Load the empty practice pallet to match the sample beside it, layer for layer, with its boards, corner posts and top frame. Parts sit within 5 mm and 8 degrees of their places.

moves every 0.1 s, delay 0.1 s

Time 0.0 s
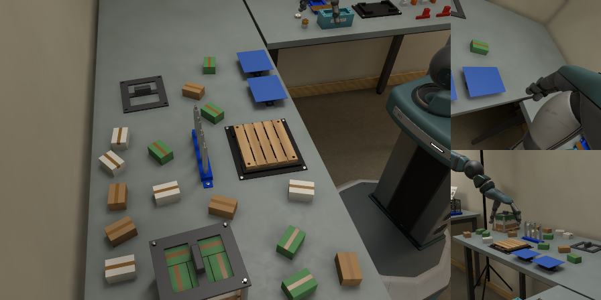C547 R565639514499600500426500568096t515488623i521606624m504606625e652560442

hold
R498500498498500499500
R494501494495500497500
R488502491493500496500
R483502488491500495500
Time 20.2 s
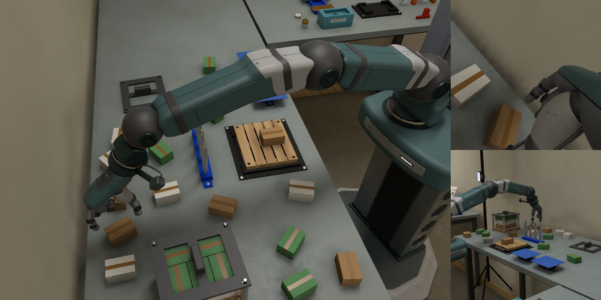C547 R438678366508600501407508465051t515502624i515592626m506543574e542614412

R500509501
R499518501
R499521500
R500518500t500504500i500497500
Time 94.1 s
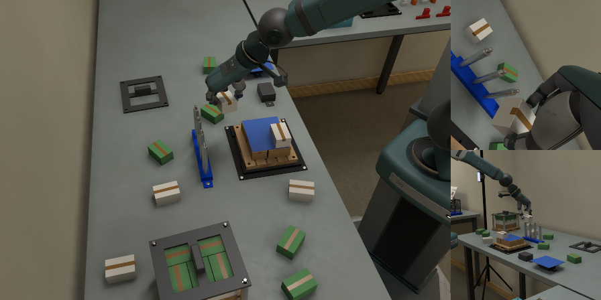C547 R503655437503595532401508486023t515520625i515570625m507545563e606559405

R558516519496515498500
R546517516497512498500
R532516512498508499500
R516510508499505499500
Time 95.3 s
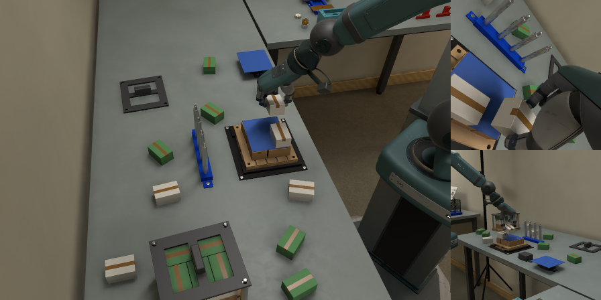C547 R528665444510596526401509506022t514520625i515570625m507545563e615558402

R501521499
R500516499
R501511497500499500500
R501506496
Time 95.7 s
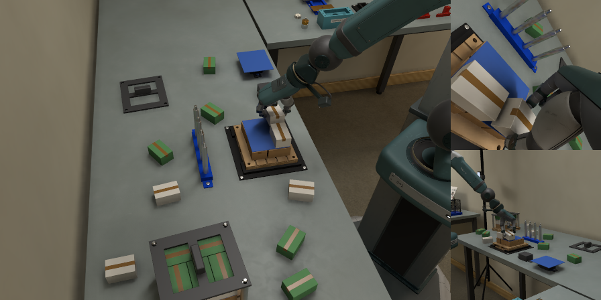C547 R528673444510595530401510500022t514520625i515570625m507545563e610559405

R500503497
R500502498t501506499i501494499
Rt500501500i501500500
Rt500498500i500502500
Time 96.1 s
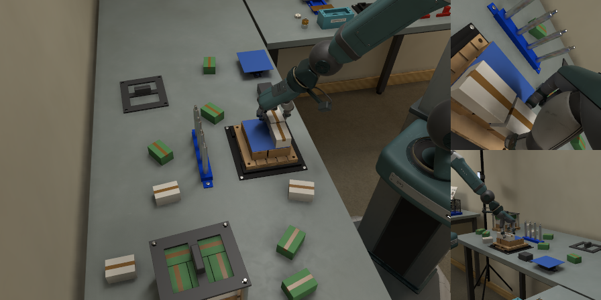C547 R528675443509595530401510499023t514520625i515570625m507545563e609559405

Rt500496500i500504500
Rt500496500
Rt500498500i500504500m500500501
Rt501501500i500502500m500499505
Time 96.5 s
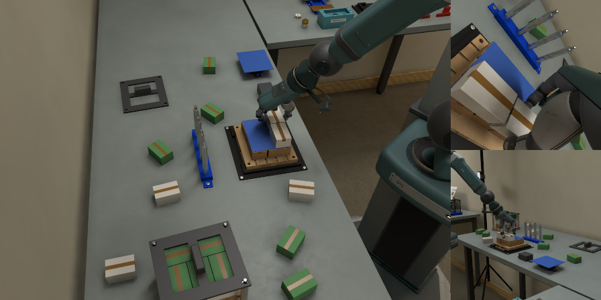C547 R528675443509595530401510499028t514516625i515574626m507545563e609559405

Rm500499506
Rm500500506
Rm500500506
Rm500500505
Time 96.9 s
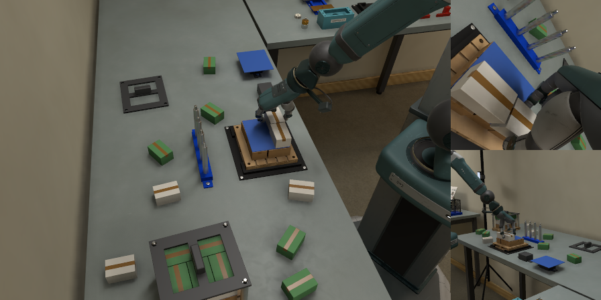C547 R528675443509595530401510499028t515517625i515576626m507544569e609559405

hold
hold
R499487499
R497473498500499500500t500495500i500506500
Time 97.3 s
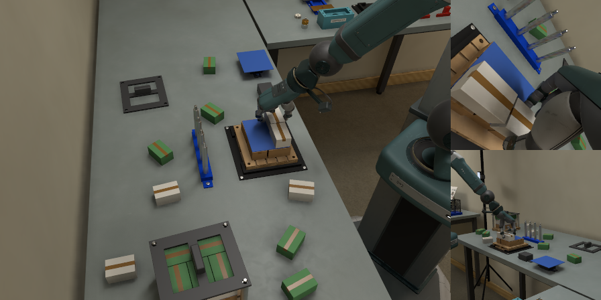C547 R528675443509595530401510499028t515517625i515576626m507544574e609559405

R488470490500497501500t500486500i500515500
R476473482499495501500
R462477473498493501500
R455479466498492502500m500500501
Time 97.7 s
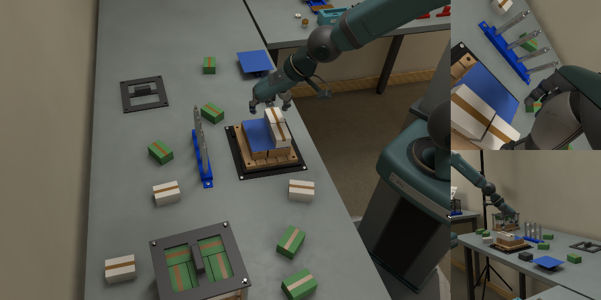C547 R523663439507595530401509494045t514506625i515589626m507544574e614558402

R452480462498492502500t501499500
R451482460497492502500
R450488459497493502500
R449494458497494502500
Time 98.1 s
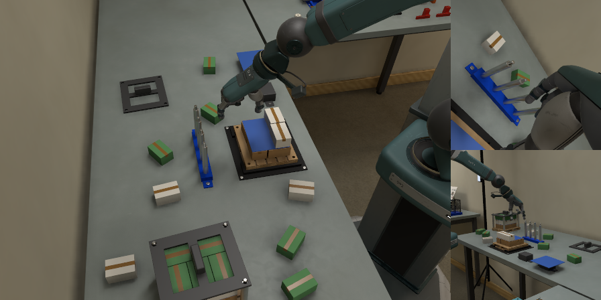C547 R503655424501596527402507482049t515503625i515591626m507544574e606559403

R448500458497495503500
R449506458497495503500
R453515461497496502500
R457526465497497502500
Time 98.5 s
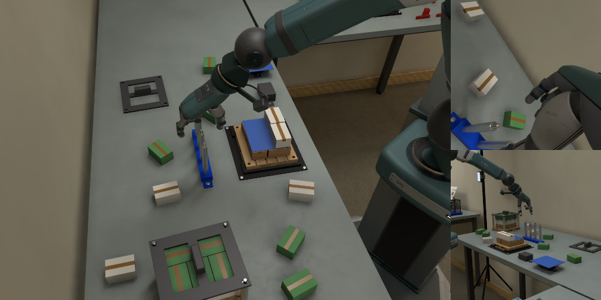C547 R480654407497597523404503474049t515503625i515591626m507544574e588564402

R465539471497498502500
R473547478498499502500
R482543485499499502500
R490534490
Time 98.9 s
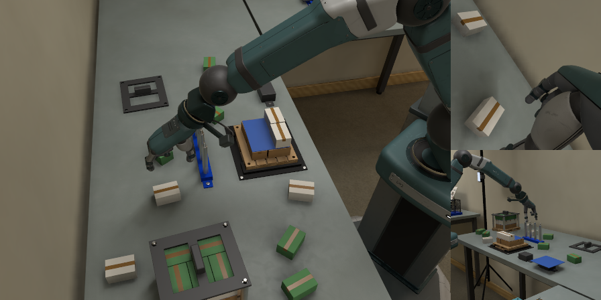C547 R464669395495598519404501471049t515503625i515591626m507544574e570573399

R496518495
R499506498500500501500
hold
hold
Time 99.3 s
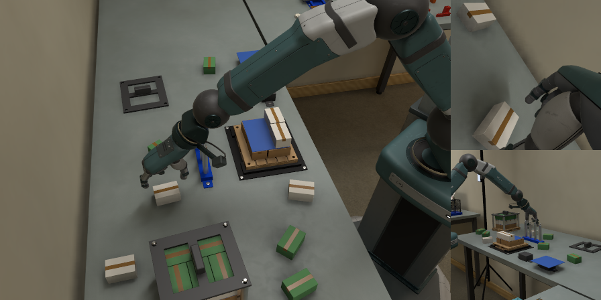C547 R461678393494598519405500470049t515503625i515591626m507544574e565577398

R500510499
R500519500
R500521500
R500517500t500504500i501496500
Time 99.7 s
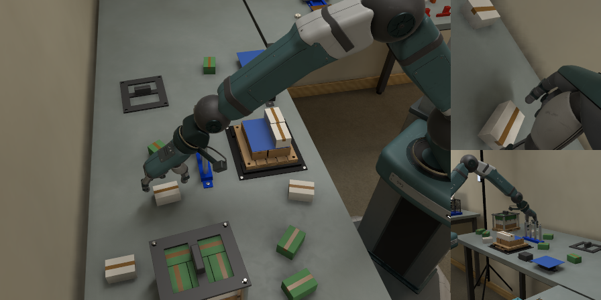C547 R462682393494598519405500470049t515503625i515591626m507544574e563579398

R500513500
R500509500i500496500
R500506500t500503500i500496500
Rt500503500i500496500
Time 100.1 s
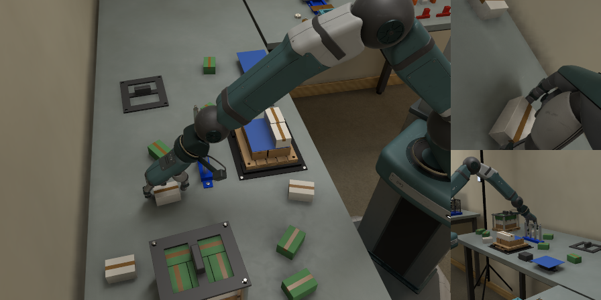C547 R461688393494598519405500470044t515506625i515587626m507544574e560581398

R500501500t500503500i500496500
Rt500503500i500495500
Rt500503500i500495500
Rt500503500i500501500
Ri500497500m500500499
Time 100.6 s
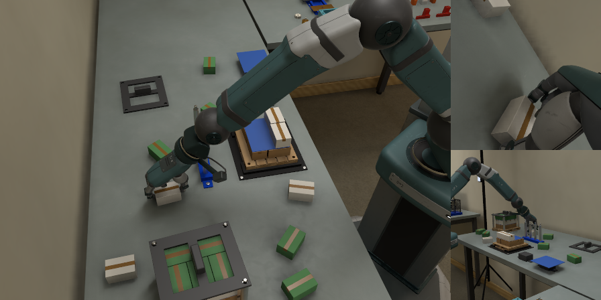C547 R461689393494598519405500470038t515510625i515582626m507544574e560582398

Rt500506499i500492499m500500497
R500497500t501510499i501487499
R500486500i501489499m500500497
R501473501t500513499i501488499m500500497
R506465504m500500497
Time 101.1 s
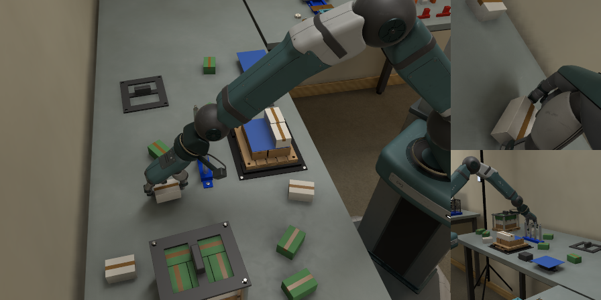C547 R461685393494598519405500470036t516511624i515580625m507544571e561581398

R511460508501500500500m500500497
R517453513502500500500m500500497
R523448517502500500500
R529450521502501500500t501512499m500500497
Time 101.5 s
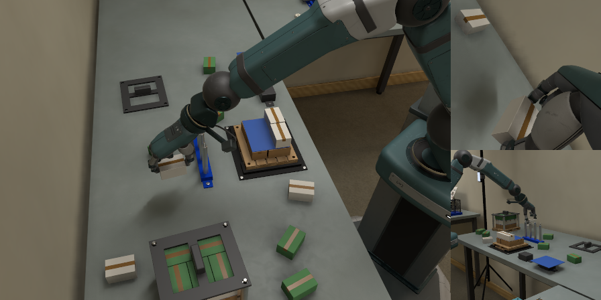C547 R467666397493598521405499470036t515511624i515580625m507544567e572572399

R534456526503501500500
R541471531504501501500
R547488536505502501500m500501498
R549505538505503500500
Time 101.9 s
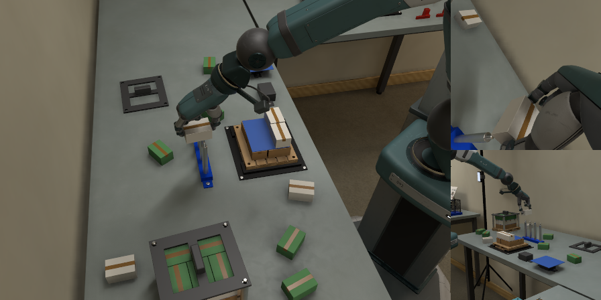C547 R484650408491596526404499472036t515511624i515580625m507544564e592562402

R549516538505504500500
R547523537505504500500
R544527535505505499500
R534526528503504499500
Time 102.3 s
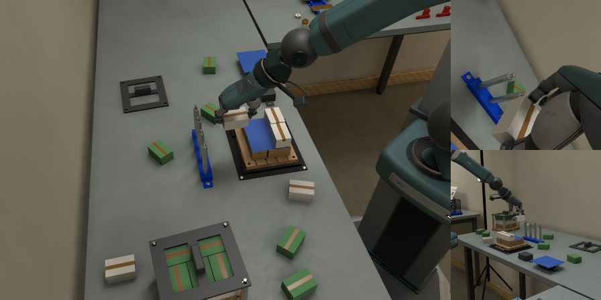C547 R504657424492594533403499477036t515511624i515580625m507545563e607559403

R522522519502503499500
R511513511
hold
R501500503501500500500
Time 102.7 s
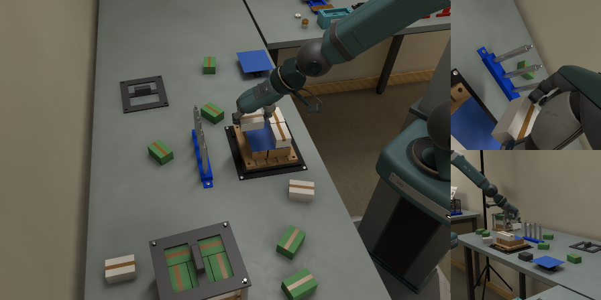C547 R512665430494593535402501480036t515511624i515580625m507545563e610559403

R501500502
hold
hold
R501502501
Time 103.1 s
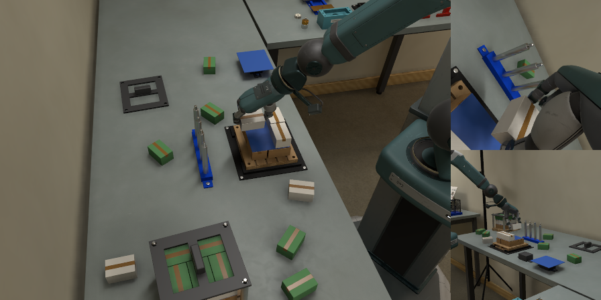C547 R513665430493593536402501480036t515511624i515580625m507545563e610559403

R501505503
R501510502
R501516501
R500518500
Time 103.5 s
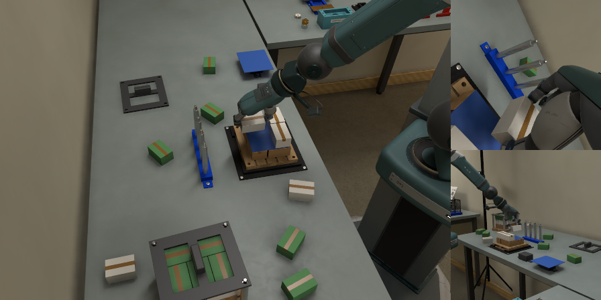C547 R513668431494593536402501480036t515511624i515580625m507545563e608559404

R500516500
R500512501500500500500
R500507502
R500503502
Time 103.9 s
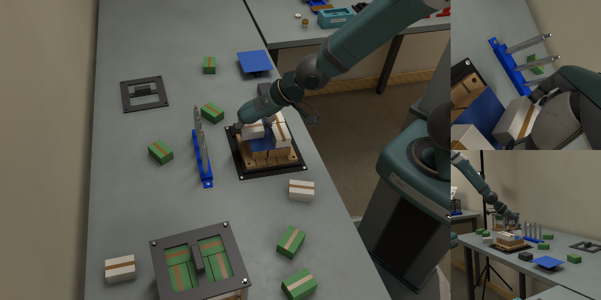C547 R513675431494593536402501481036t515511624i515580625m507545563e602560405

R500502501t501509500i501491499
Rt500503500i500497500
Rt500499500i500501500
Rt500497500i500503500
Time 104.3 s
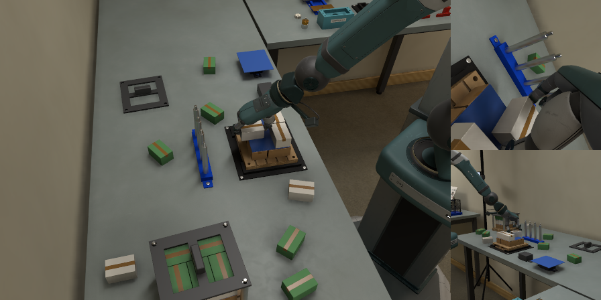C547 R513675432494593537402501481038t515510624i515580625m507545563e601560406

Rt500496500i500504500
hold
hold
hold
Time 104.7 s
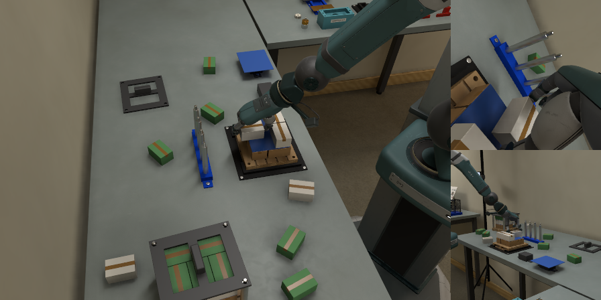C547 R513675432494593537402501481043t515507624i515584625m507545563e601560406

hold
hold
R497492501496501487500
R494485502492502476500
R497489502494501482500t500501500i500501500m500499505
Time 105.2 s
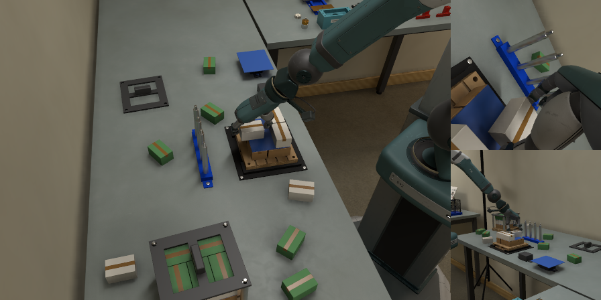C547 R513673432506594533403513481044t515506624i515585625m507545563e601560406

R501496501m500500506
R507498500500500499500m500500506
R510499501t500501500m500500506
R510500501
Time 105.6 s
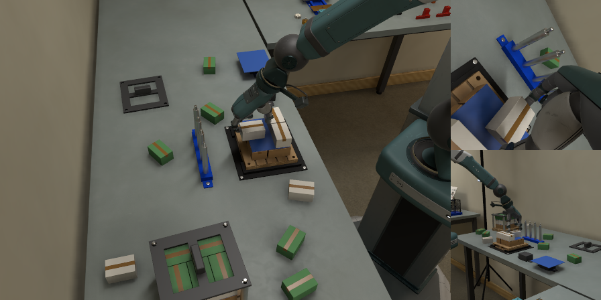C547 R514671432516594530404523481043t515507624i515586625m507544570e599560406

R509500501
R506501501
R502500501500500500500
hold
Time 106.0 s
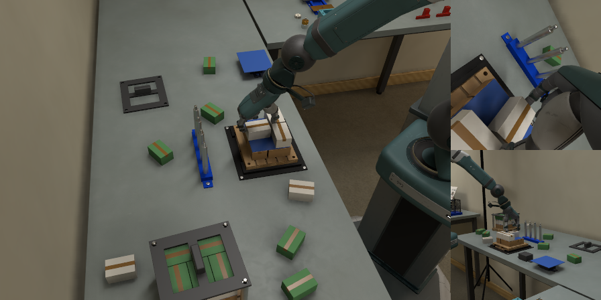C547 R518671432516594530404523482043t515507624i515586625m507544573e602560406

hold
R500500500
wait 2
Rm500499501
R498496500
R496492499t500495500i500505500
R492483497
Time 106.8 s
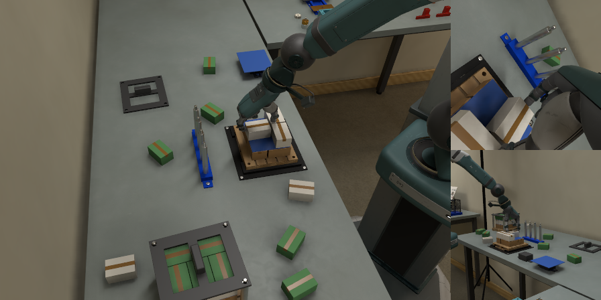C547 R517670432516594530404523482042t515507624i515586625m507543574e602560406

R487475494499500501500
R473470488498500501500
R459470480497500501500
R451473473496501502500
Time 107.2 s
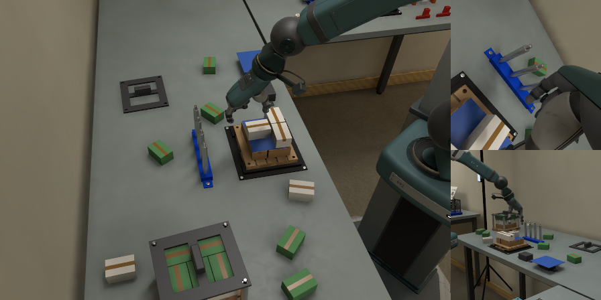C547 R508659429515595528404521481049t515503624i515590625m507543574e603560405

R449477467495501503500
R450489461495501503500
R451503456495500502500
R453512453495500502500
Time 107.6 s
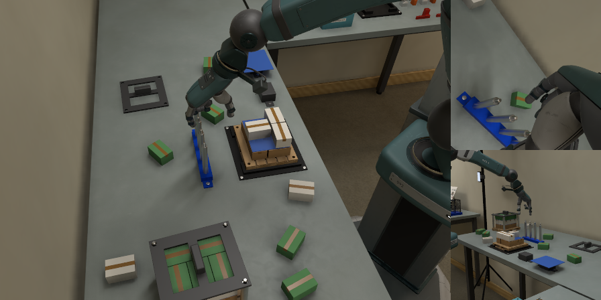C547 R486652414513597521403517480049t515503624i515591625m507543574e591563404

R455516450494500502500
R458518448494501502500
R460520447494500502500
R463520445495500502500
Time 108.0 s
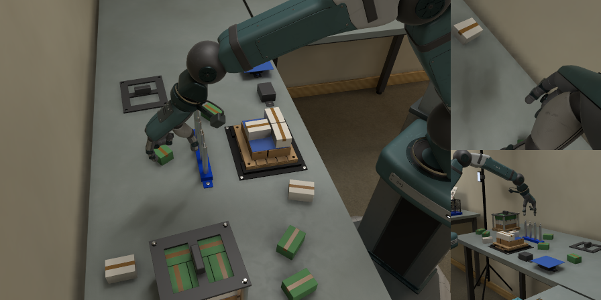C547 R466658393512599513403514480049t515503624i515591625m507543574e573571400

R466520443495500502500
R469520442495500502500
R472521441495500502500
R475522441495500502500
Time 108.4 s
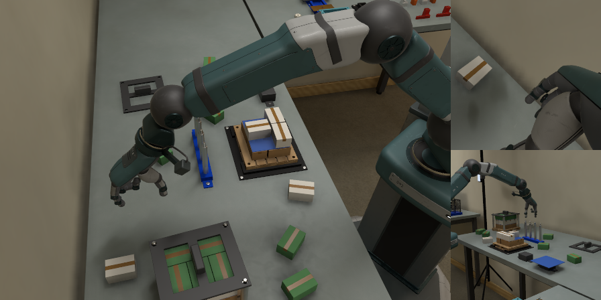C547 R451667369510599505403511478049t515503624i515591625m507543574e558584391

R479522443495500501500
R485521454496500501500
R491519468497500501500
R496512483
